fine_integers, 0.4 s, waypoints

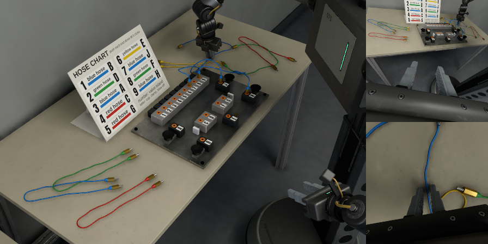R 352 -654 15, -19 -23 -95, -76 65 0, 16. L 385 436 329, 30 -81 -50, -94 -34 0, 40. Base. Camera 825 1119 1232, -14 -73 -67, -98 18 1
35239,-65439,1451,11930,-25981,1852,1600,38503,43588,32888,18932,-13307,10964,4048,0,0,0

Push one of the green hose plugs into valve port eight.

35255,-65427,1476,11889,-25881,1871,0,38588,43578,32899,18934,-13307,10961,4048,1,0,-3
